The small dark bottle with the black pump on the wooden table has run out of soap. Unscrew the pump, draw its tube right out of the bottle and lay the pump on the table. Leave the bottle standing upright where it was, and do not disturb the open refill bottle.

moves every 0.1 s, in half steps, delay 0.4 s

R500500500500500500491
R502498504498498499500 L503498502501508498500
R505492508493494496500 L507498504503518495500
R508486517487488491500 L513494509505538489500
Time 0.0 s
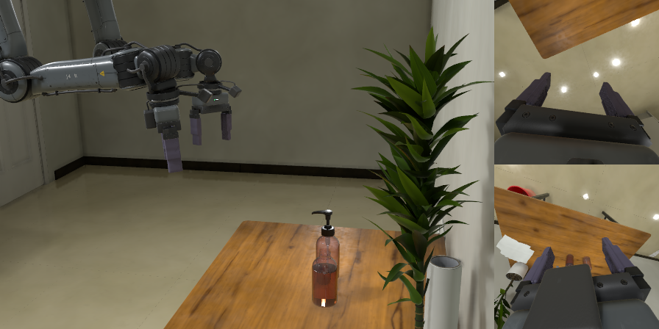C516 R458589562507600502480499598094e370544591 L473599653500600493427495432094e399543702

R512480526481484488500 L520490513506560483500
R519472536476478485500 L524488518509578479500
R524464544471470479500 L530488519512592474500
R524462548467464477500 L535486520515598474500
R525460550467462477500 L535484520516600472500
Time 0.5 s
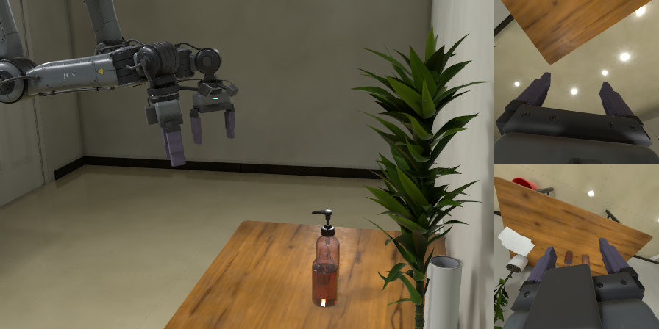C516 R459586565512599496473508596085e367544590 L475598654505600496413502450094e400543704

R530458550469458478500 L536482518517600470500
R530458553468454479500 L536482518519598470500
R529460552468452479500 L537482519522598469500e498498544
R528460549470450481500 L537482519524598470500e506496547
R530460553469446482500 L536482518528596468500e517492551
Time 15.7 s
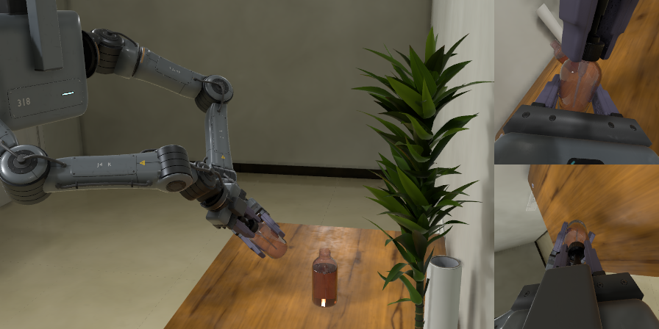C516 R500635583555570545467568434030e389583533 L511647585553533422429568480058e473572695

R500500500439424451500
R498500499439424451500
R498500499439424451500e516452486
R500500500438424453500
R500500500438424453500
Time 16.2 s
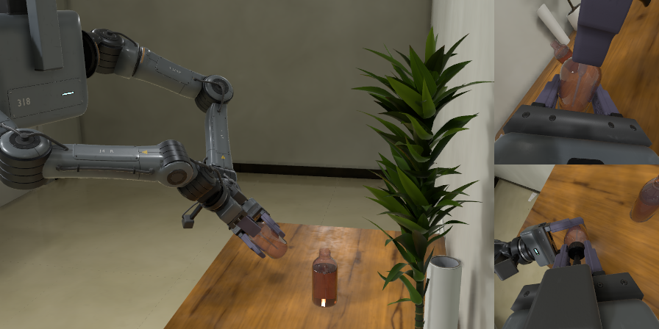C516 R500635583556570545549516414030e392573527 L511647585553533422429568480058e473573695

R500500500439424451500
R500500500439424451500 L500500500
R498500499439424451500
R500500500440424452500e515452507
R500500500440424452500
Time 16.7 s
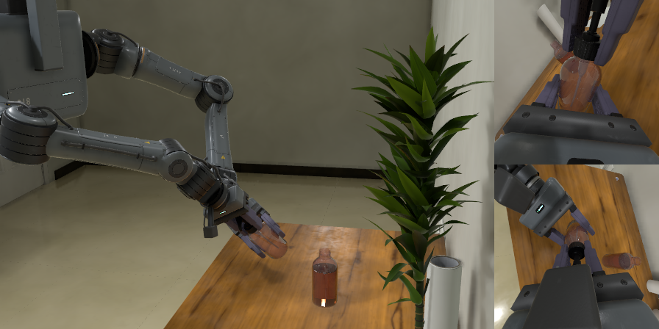C516 R500635583555570545583448480030e396561524 L511647585553533422429568480058e473573695

R500500500439424451500
R500500500439424451500
R500500500440424452500e510472511
R500500500441424450500e503494502
R500500500441424450500e498498499
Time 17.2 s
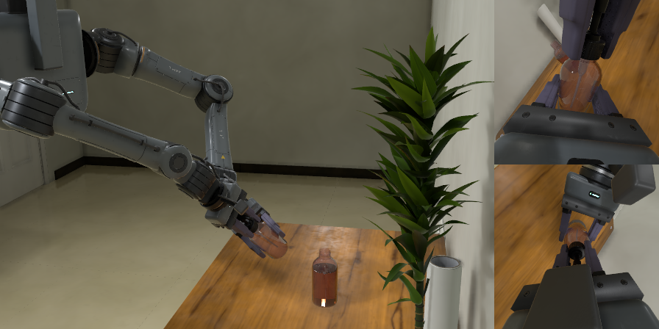C516 R500635582555570545534432565030e400549525 L511647585553533422429568480058e473572695

R500498500441424450500e500498500
R500500500439424451500e500498500
R500500500439422451500e500500500
R500500500441422450500e498506496 L500500500499500502500
R500498500441422450500e498506496
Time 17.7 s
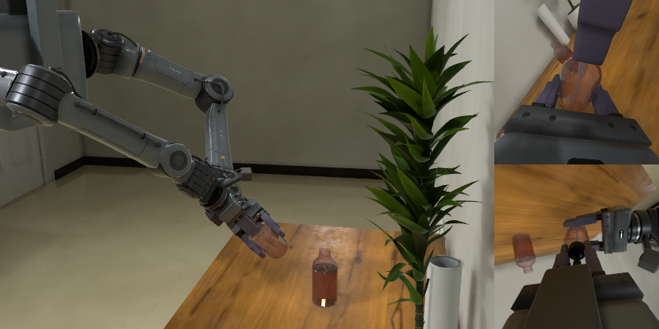C516 R500635582555570545451484586030e402543528 L511647585553533422429568481058e473573695

R500500500440424452500
R499500502440424452500e511472516
R499500502442426453514
R500500500461450468500
R500500500481476485500
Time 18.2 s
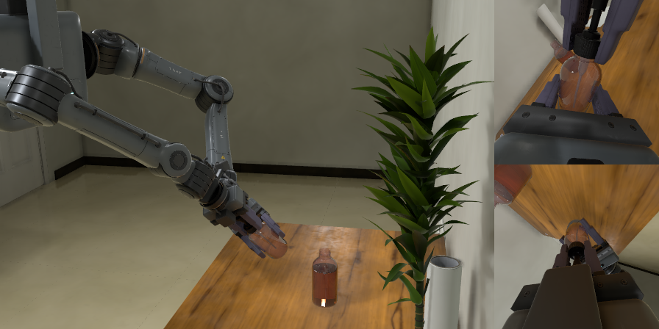C516 R500634582555570545417552521030e402543527 L511647585553533422429568480058e473573695

R498500499493490496500
hold
hold
hold
hold
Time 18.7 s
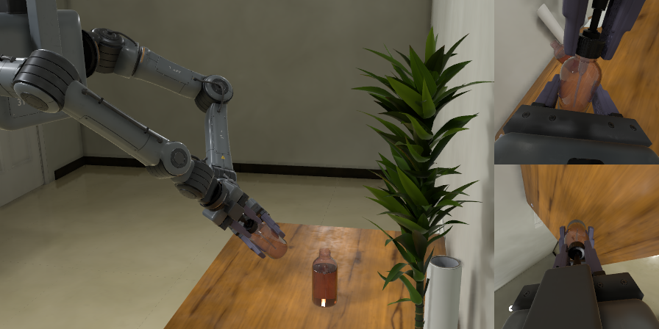C516 R500635582555570544440571463034e405537532 L511647585553533422429568480058e473572695

hold
R502500501526534519500
R502500501551566540500
R498500499560576548500
R500498500560578548500
R500500500560578548500
R502500501560576548500
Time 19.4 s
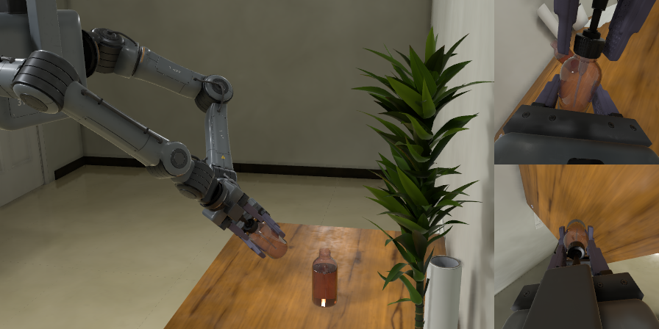C516 R500634582556570545433570475044e404539530 L511647585553533422429567480058e473572695

R501498498560576548500
R500498500561576546500
R500500500561578546500
R500500500561578549500
R502500501561576549500
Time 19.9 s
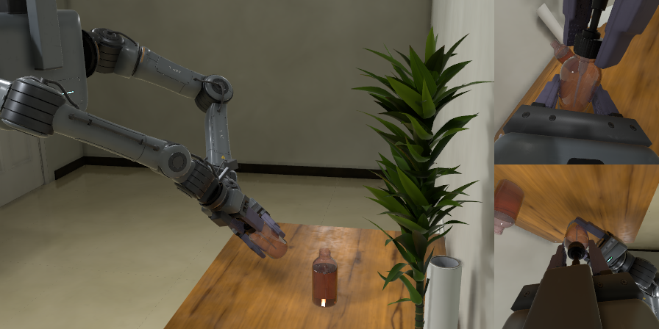C516 R500635582556571544424522562044e399550525 L511647585553533422429567480058e473572695

R502500501561576546500
R500500500561576546500
R500500500560576548500
R500500500560576548500
R502500501561576546500
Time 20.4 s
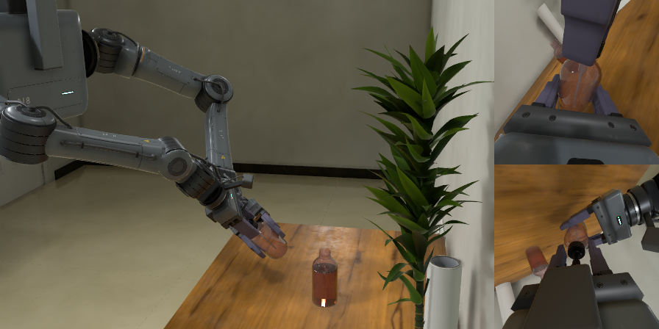C516 R500634582555571544492452587044e395562524 L511647585553533422429567480058e473572695

R500502500560578548500e489536514
R500500500560578548500
R500498500561576546500
R500500500557570544460
R499502502535544527460
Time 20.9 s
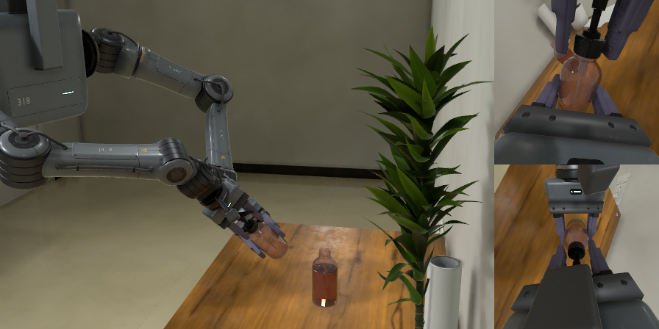C516 R500634582556570544567431526044e391574527 L511647585553533422429567480058e473572695

R500502500512516510460
R502500501502502501460
R502498501498498499469
hold
R500500500496494495500
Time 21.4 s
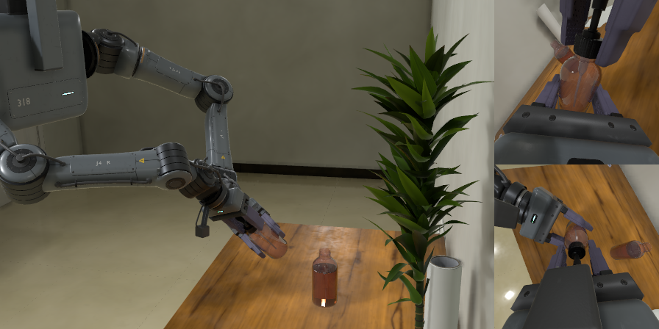C516 R500634582556571543580468449043e389583532 L511647585553533422429568480058e473573695

R502500501475468479500
R500498500451438461500
R500498500442426453500
R500498500440424452500
R500498500438422453500
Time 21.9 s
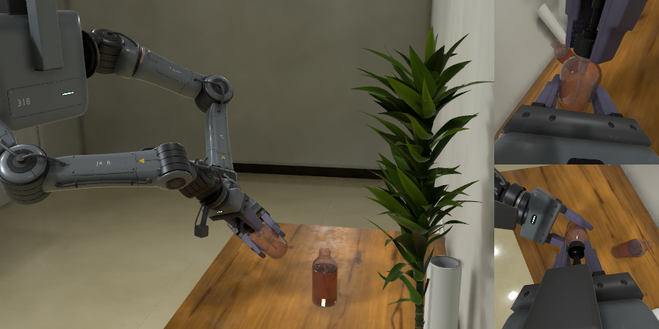C516 R500634582556571544580468450030e389583532 L511647585553533422429567480058e473573695

R500500500438422453500
R500500500440424452500
R500500500440424452500
R500500500439424454500
R500500500438424453500e516450494
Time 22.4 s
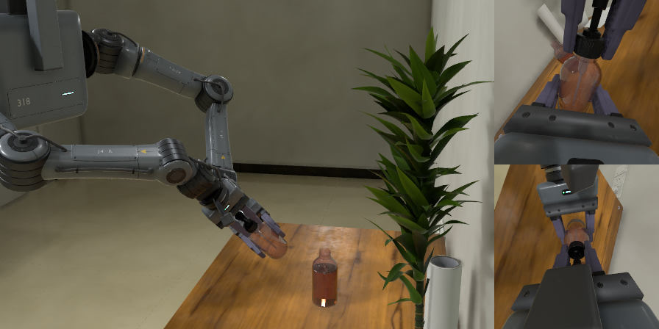C516 R500634582556571543564430532030e392573526 L511647585553533422429567480058e473573695

R500500500439424451500
R500500500439424454500
R500500500439424454500
R500500500439424451500
R500500500439424451500
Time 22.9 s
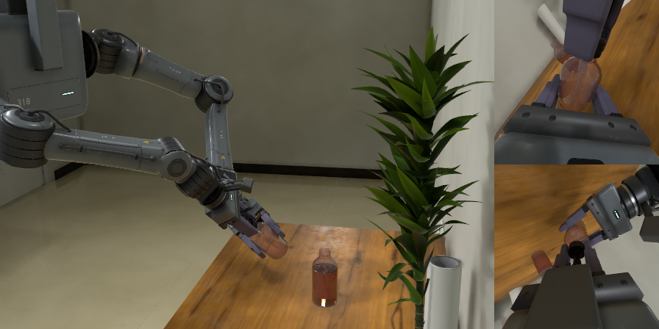C516 R500634582556571544486456589030e395561523 L511647585553533422429567480058e473573695

R501500498438424453500
R501500498438424453500
R501500498440424452500
R501500498440424452500
R500500500443428456500
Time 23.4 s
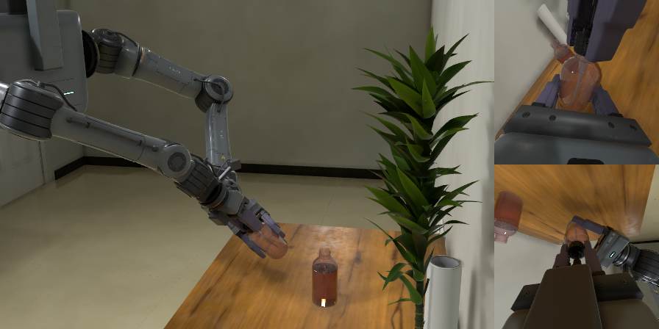C516 R499634582556570544422526557030e399549525 L511647585553533422429568480058e473573695

R497496498465456473500
R493492496489486491500
R494494494
hold
hold
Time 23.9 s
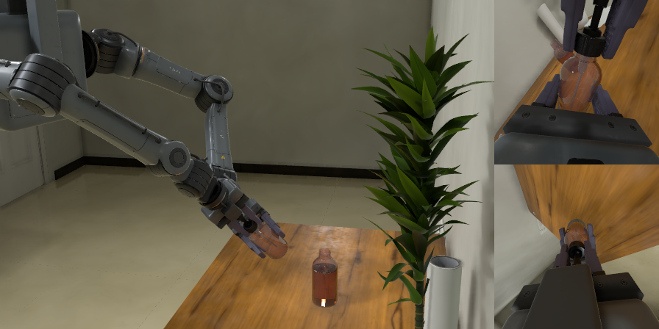C516 R499634582556571544435570470030e404538530 L511647585553533422429567480058e473573695

hold
hold
hold
R495492497503506502508 L500500500500500500508
R487482491509512508500
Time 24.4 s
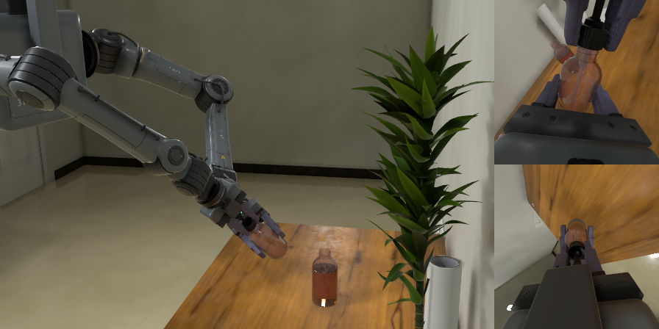C516 R499633581556570544440571463030e404536530 L511647585553533422429567480058e473573695

R475468479519522515500
R466456471526532519500e464468453
R458446466531540525500e455462447
R453440465537544528500
R454442464537546528500 L506500499497498501500
R458450466538548527500 L513500499494496506500
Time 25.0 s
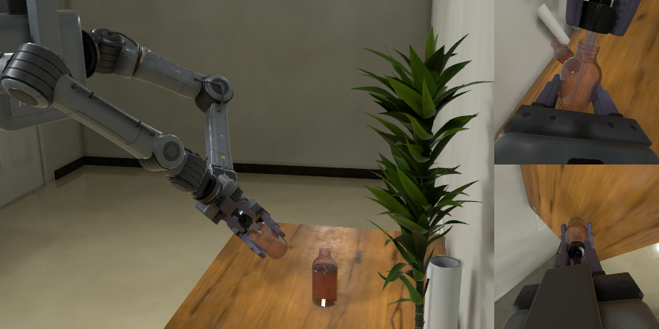C516 R495629579556570544433569474030e401533525 L511647585553533422429567480059e473573695

R473470475541554524500 L525500497486490510500
R487498487543560518500 L541502495478484516500
R506526499545568512500 L551504495473482520500
R518548505547574509500 L558502495470480524500
R528568508544576502500e513596513 L564502496467478526500
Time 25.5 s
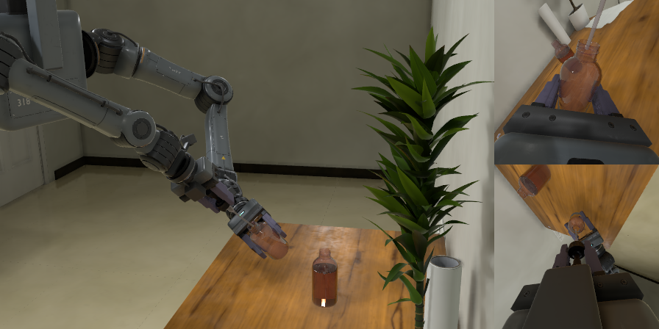C516 R483614569557570543418550528030e386525510 L512647585554532422428566478059e473573694

R530580509539574499500e519604526 L567502496466476528500
R527588510529564492500e521604537 L566502493466476528500
R525594509518552488500 L566504493466476528500
R525596509509544487500 L561512494470478524500
R523594508504538486500 L553520496476482518500
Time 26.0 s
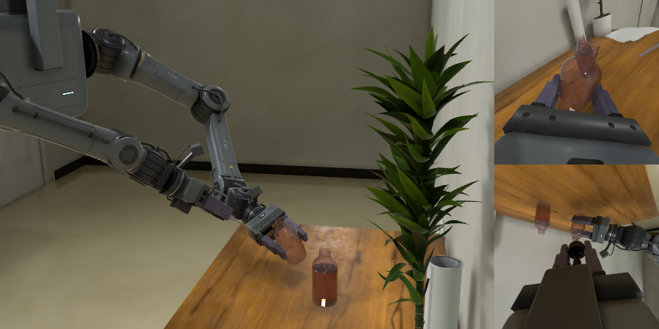C516 R486622569574561528454516587030e382543506 L527648583561523425423540450059e470580689

R519584507500528488500 L540526497485490512500
R514572504500518493500 L528530497494494506500
R511558502500508496500 L517526496
R507548500499502497500 L507518497
R504538500 L503512499500500500500
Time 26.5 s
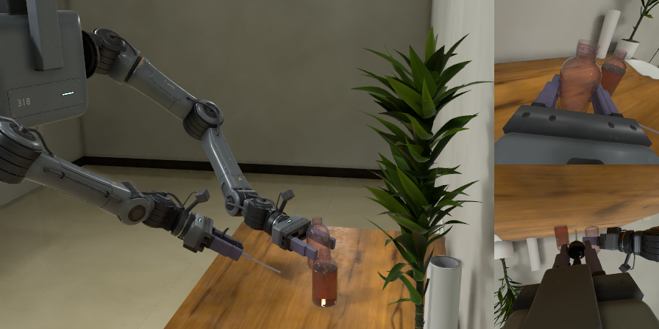C516 R493647571586550499501501600030e388571521 L544651582571517432431504428059e465589677

R503528502 L500506500
R502518501 L500502500
R501512498
hold
hold
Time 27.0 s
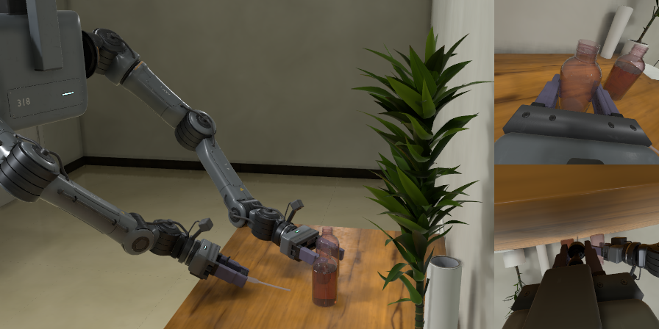C516 R495663571588547491510500600031e390582533 L549657581573517433432500426059e461594668

hold
hold
hold
hold
R501500503 L499502502
hold
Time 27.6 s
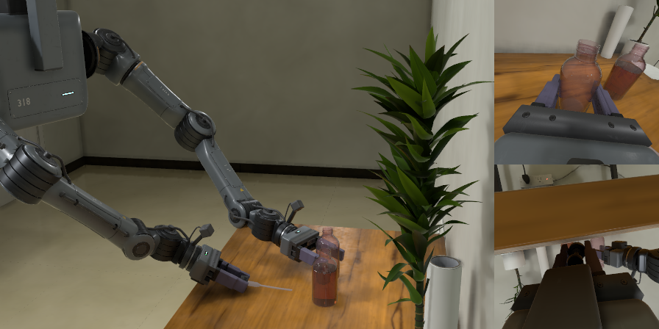C516 R495666571588547491510500600030e390584535 L549657581573517433432500426059e460594668

hold
hold
R498500499500500500528 L500502500500500500521
hold
R500500500
L499500502
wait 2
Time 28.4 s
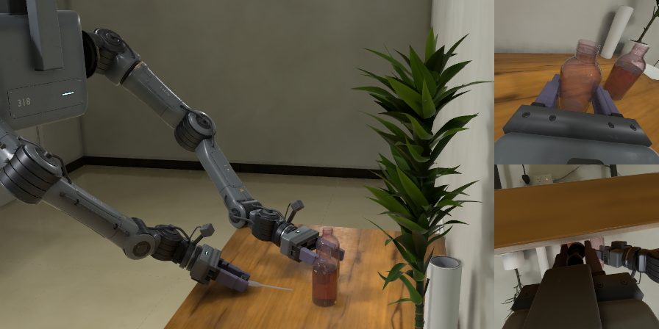C516 R495666571588547491509500600030e390584535 L549657581573517433432500426059e460594668

hold
hold
R497496501500500500522 L496498502500500500514
R497488501 L489496510
R493472500 L478494524
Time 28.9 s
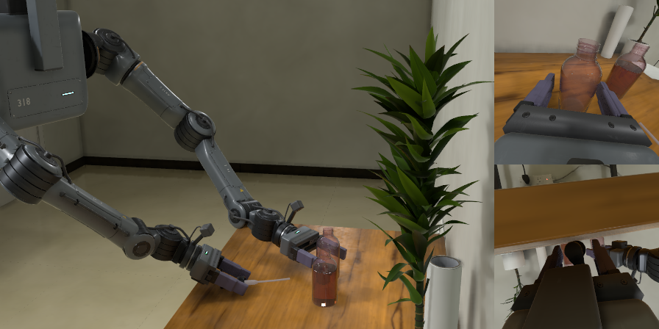C516 R496666572588547491509500600058e390584535 L549657581573517433432500426080e460594668

R486454500 L463492536
R480442501501500503514 L452486545502500504500
R476436504500500507500 L447476549507500507500
R473436504501500510500e487458454 L449464550513502513500e529440599
R472438503503500514500 L450454549519502522500e530420598
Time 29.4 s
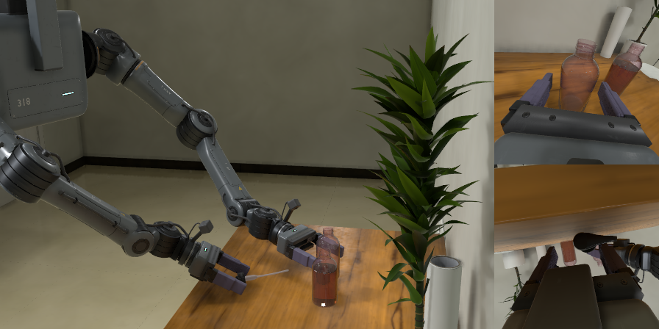C516 R495662572588547491509500600080e390582532 L546656584573517434432500426094e462593674

R470440502502500516500 L454448542523500527500
R470442502502500516500 L457450537523500527500
R475454503501500513500 L466460531519502522500
R483470501502502508500 L477472521515502514500
R493484500 L488482511509500508500
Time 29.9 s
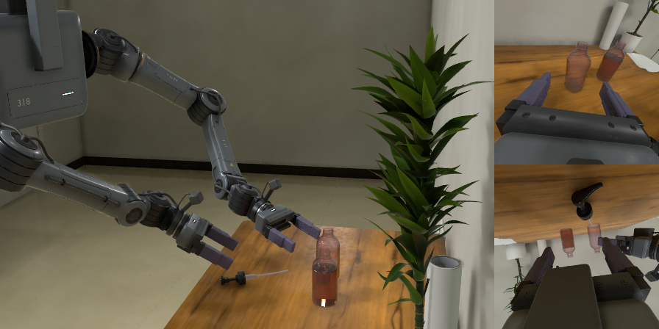C516 R487646572584554492509500600094e386572520 L532648597570531436433500426094e468580700

R498494499499500502500 L496492502504500505500
R498500499
hold
hold
hold
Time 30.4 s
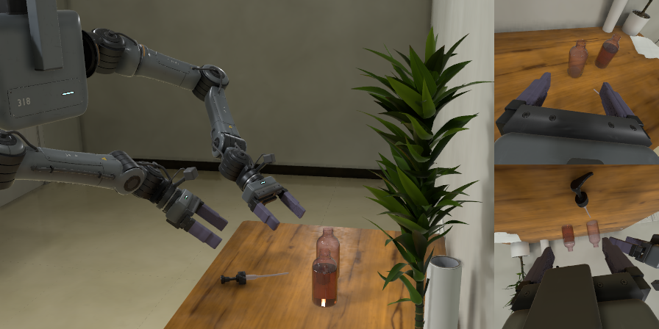C516 R482635573579561492510500599094e382570514 L523639605563552442432500426094e470566713

hold
hold
hold
hold
hold
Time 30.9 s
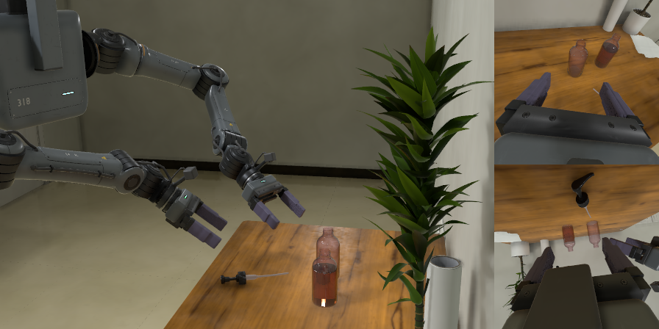C516 R481635573579561492510500600094e382569514 L523639604562553443432500426094e470566713

hold
hold
hold
hold
hold
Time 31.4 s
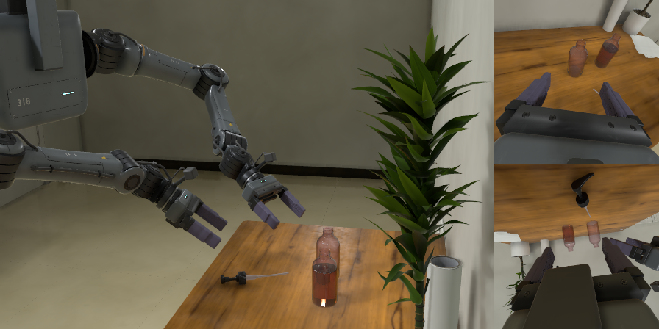C516 R481635573579561492510500600094e382569514 L523639604562553443432500426094e470566713

done
